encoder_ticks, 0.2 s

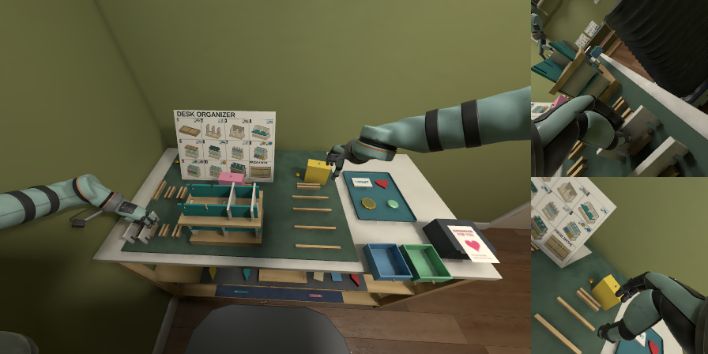R joints 118 63 -126 112 -131 42 -97, 527 -191 1020, 0 9 -100, 100 0 0, 50, tips 13 8 105, 18 70 106, 3 70 106. L joints 49 83 -77 79 -59 70 52, 397 426 856, 1 0 -100, 0 100 0, 1, tips 13 -32 105, 17 -46 105, 3 -46 105. Torso joints 290. Base. Camera 117 5 1418, 68 3 -73, 4 -100 0
3391,2763,611,3321,557,2531,941,50,13,8,105,18,70,106,3,70,106,2608,2989,1176,2950,1371,2849,2640,1,13,-32,105,17,-46,105,3,-46,105,290,0,0,2048

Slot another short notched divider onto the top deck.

3391,2764,611,3322,557,2531,941,50,13,8,105,17,70,106,3,71,106,2609,2991,1176,2953,1371,2848,2642,0,15,-48,98,17,-37,101,3,-41,103,290,0,0,2048
